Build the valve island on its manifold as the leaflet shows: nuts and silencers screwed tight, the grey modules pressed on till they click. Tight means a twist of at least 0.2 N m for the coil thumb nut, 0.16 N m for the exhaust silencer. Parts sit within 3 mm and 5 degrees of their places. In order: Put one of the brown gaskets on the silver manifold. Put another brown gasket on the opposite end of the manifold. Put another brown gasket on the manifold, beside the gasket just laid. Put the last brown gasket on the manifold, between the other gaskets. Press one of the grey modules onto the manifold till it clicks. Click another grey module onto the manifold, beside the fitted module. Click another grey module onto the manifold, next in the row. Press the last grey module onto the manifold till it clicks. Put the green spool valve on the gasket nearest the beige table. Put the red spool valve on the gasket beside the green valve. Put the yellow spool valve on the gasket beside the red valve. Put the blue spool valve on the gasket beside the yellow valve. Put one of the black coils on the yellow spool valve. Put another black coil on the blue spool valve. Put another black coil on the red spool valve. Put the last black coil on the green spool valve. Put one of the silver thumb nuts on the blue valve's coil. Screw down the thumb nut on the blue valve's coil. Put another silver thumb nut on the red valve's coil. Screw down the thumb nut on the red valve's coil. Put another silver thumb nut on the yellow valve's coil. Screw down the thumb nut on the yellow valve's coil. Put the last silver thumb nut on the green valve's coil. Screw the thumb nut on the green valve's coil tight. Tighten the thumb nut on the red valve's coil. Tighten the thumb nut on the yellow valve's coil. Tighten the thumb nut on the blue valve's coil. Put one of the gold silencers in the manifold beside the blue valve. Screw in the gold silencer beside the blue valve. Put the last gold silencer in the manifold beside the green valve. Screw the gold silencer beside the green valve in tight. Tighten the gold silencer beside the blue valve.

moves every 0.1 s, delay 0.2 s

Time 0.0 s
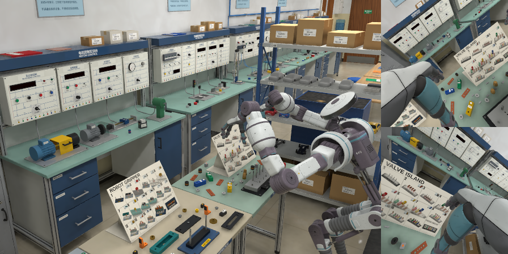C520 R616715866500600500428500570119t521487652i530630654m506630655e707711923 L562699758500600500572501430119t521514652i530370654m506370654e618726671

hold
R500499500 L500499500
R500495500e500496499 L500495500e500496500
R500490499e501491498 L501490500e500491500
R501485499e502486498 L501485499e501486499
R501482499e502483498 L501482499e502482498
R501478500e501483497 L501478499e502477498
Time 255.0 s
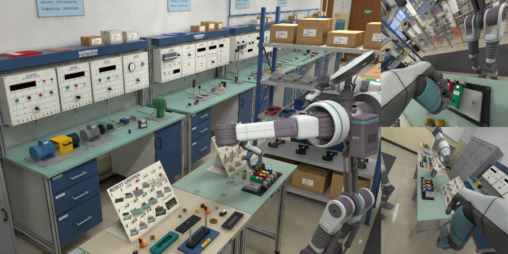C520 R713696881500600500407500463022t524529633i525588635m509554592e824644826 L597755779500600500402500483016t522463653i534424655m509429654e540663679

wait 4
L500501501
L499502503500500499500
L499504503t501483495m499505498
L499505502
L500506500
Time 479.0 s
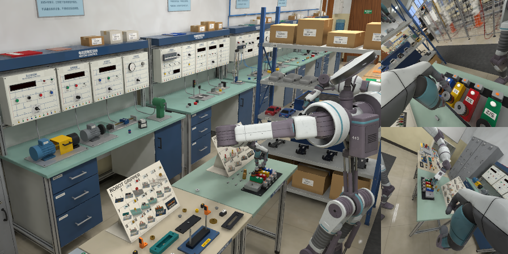C520 R713696881500600500407500463022t524529633i525588635m509554592e824644826 L612762802500600501409500458000t506457653i539430655m509445587e543672697

Lt507508500i494492500
Lt514510500i488491500
Lt515508500i485493500
Lt511502500i490500500
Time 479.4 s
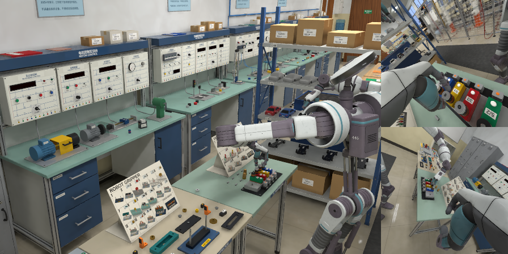C520 R713696881500600500407500463022t524529633i525588635m509554592e824644826 L612762802500600501409500458008t508462653i537424655m509445587e543672697

Lt506492499i496508499
Lt503485497i500515497
Lt502483496i501516496
Lt498484497i502516496
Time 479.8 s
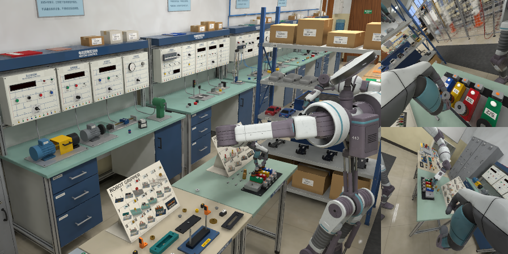C520 R713696881500600500407500463022t524529633i525588635m509554592e824644826 L612762802500600501409500458010t521465653i524423655m509445587e543672697

Lt498484496i504516495
L500501500t498483496i505516495
Lt498482496i505516495
Lt499481497i504517495
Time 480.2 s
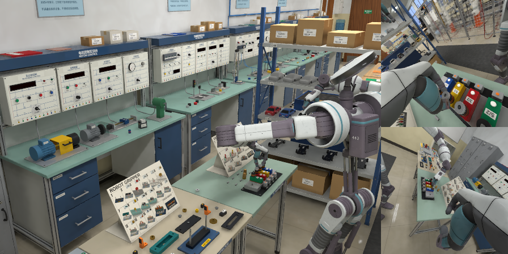C520 R713696881500600500407500463022t524529633i525588635m509554592e824644826 L612762802500600501409500458009t518464653i525424655m509445587e543672697

Lt500481497i503517495
Lt501481497i501518495
Lt503482497i499518495
hold
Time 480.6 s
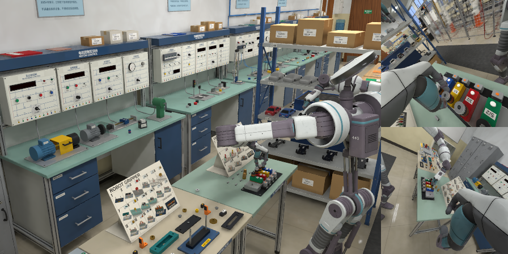C520 R713695881500600500407500463022t524529633i525588635m509554592e824644826 L612762801500600501409500458003t510459653i534427655m509445587e543672697

Lt497499500i504501499
Lt495502500i505499499
Lt497503500i503497500
Lt503507500i497494500
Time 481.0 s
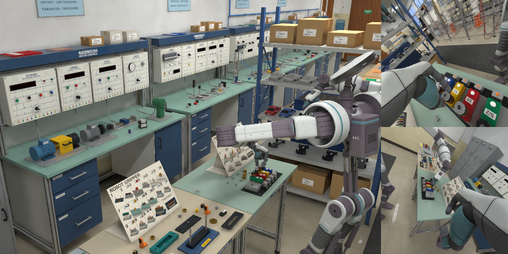C520 R713696881500600500407500463022t524529633i525588635m509554592e824644826 L612762802500600501409500458000t506457653i539430655m509445587e543672697

Lt511509500i490491500
Lt515509500i485492500
Lt513504500i488496500
Lt508496499i494505499
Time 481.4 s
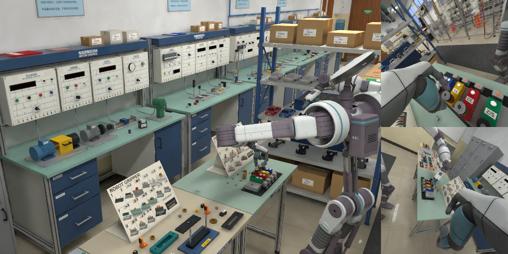C520 R713696881500600500407500463022t524529633i525588635m509554592e824644826 L612762802500600501409500458011t511465653i534422655m509445587e543672697

Lt504487498i499513498
Lt502483496i501517496
Lt499484497i502516496
Lt498484496i503516495
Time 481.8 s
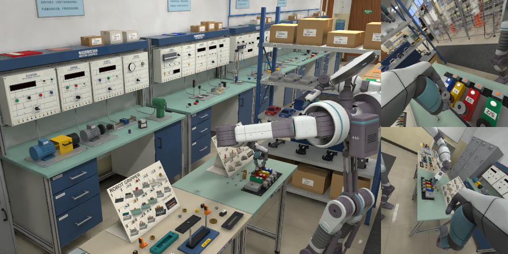C520 R713696881500600500407500463022t524529633i525588635m509554592e824644826 L612762802500600501409500458010t521465653i524423655m509445587e543672697

Lt498484496i504516495
Lt498483496i504516495
Lt499482497i505517495
Lt499481497i504517495
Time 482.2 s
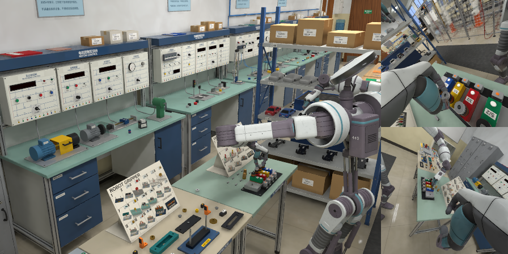C520 R713696881500600500407500463022t524529633i525588635m509554592e824644826 L612762802500600501409500458008t516463653i527425655m509445587e543672697

Lt501481497i503518495
Lt502481497i500518495
hold
Lt497498500i502502500
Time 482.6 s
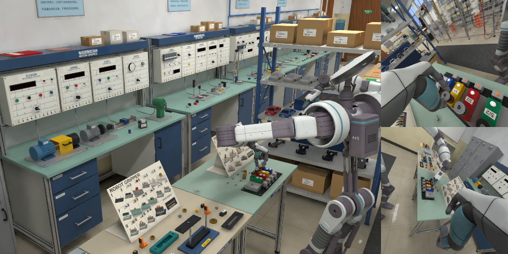C520 R713695881500600500407500463022t524529633i525588635m509554592e824644826 L612762801500600501409500458001t509459653i536428655m509445587e543672697

Lt495501500i504499499
Lt496502500i504498499
Lt501505500i500496500
Lt508509500i492492500
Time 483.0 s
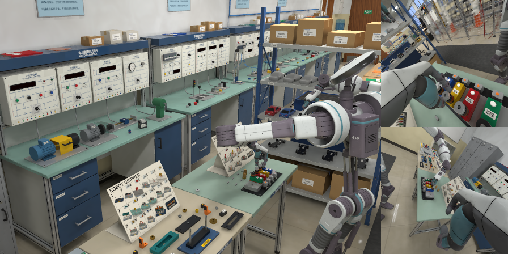C520 R713696881500600500407500463022t524529633i525588635m509554592e824644826 L612762802500600501409500458000t504457653i540430655m509445587e543672697

Lt514510500i486492500
Lt515507500i486494500
Lt510500499i492501499
Lt505490498i497510498
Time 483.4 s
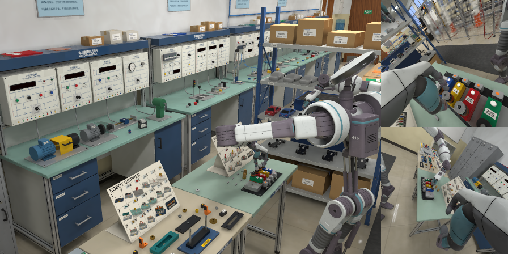C520 R713696881500600500407500463022t524529633i525588635m509554592e824644826 L612762802500600501409500458013t514466653i530421655m509445587e543672697

Lt503484497i501516497
Lt499484497i502516496
hold
Lt498484496i503516495
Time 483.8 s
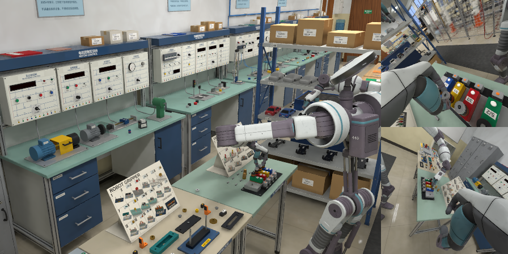C520 R713696881500600500407500463022t524529633i525588635m509554592e824644826 L612762802500600501409500458009t521464653i524424655m509445587e543672697

Lt498483496i504516495
Lt498482496i505517495
Lt499481497i504517495
Lt500481497i503518495
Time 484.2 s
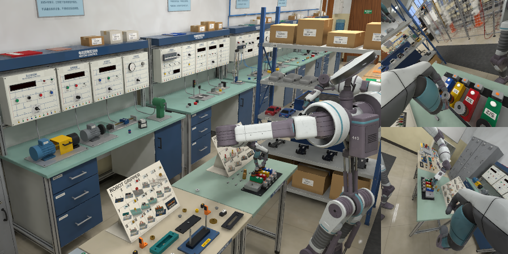C520 R713696881500600500407500463022t524529633i525588635m509554592e824644826 L612762802500600501409500458007t515463653i529425655m509445587e543672697

Lt502481497i501518495
hold
Lt497497500i503503499
Lt496500500i504500499
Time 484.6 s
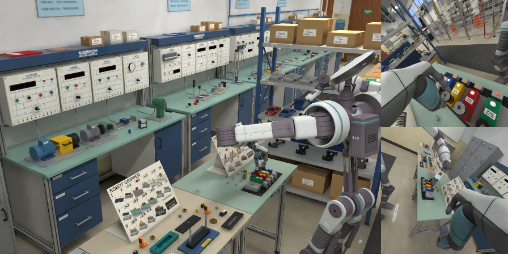C520 R713695881500600500407500463022t524529633i525588635m509554592e824644826 L612762801500600500409500458000t508458653i536429655m509445587e543672697

Lt495501500i504499500
Lt498503500i501497500
Lt505507500i495493500
Lt513510500i489491500
